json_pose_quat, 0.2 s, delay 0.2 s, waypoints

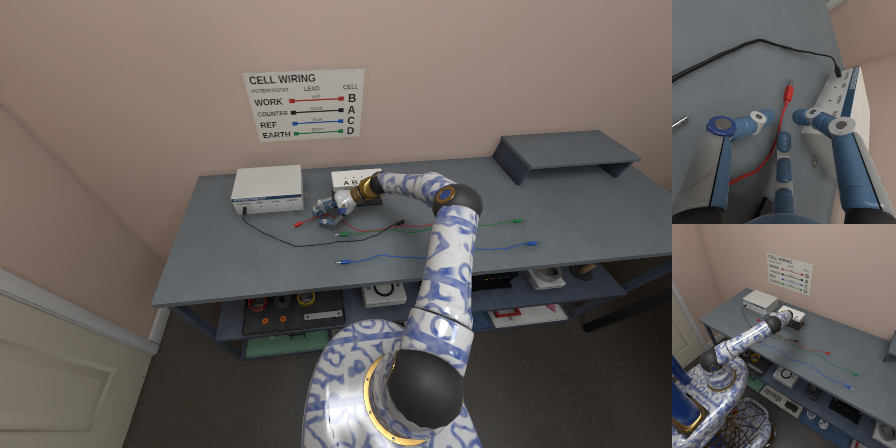R 627 139 49, 1 83 -55, 86 28 43, 25, tips 0 -21 146, 17 10 146, -18 10 147. Base. Camera 16 142 727, 64 -7 -77, -11 -99 0
{"arm": {"position": [0.627, 0.139, 0.049], "rotation": [0.232, -0.438, -0.764, -0.413], "gripper": 0.025, "thumb": [0.000, -0.021, 0.146], "index": [0.017, 0.010, 0.146], "middle": [-0.018, 0.010, 0.147]}, "base": [0.000, 0.000, 0.000]}

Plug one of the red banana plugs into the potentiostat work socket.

{"arm": {"position": [0.628, 0.199, 0.032], "rotation": [0.270, -0.363, -0.802, -0.389], "thumb": [0.000, -0.020, 0.146], "middle": [-0.019, 0.011, 0.146]}, "base": [0.000, 0.000, -0.001]}
